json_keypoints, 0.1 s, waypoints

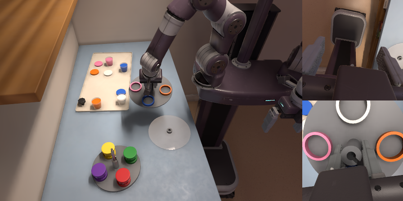R 28 -439 226, -45 -1 -89, -2 100 0, 33. L 349 -7 323, 0 0 -100, 0 -100 0, 94. Base. Camera 745 -434 853, -70 0 -72, 0 100 0
{"right": {"points": [81.8, -437.8, 333.2, 28.5, -465.4, 226.0, 27.3, -412.6, 226.0]}, "left": {"points": [349.1, -7.2, 443.2, 349.4, -64.1, 323.1, 349.4, 49.9, 323.3]}, "base": [0.0, 0.0, 0.000]}

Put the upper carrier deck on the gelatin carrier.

{"right": {"points": [130.7, -456.3, 336.6, 80.9, -481.4, 228.9, 75.7, -446.0, 229.0]}, "left": {"points": [349.6, -6.5, 443.1, 349.6, -63.6, 323.1, 349.7, 50.4, 323.0]}, "base": [0.3, 0.3, 0.001]}
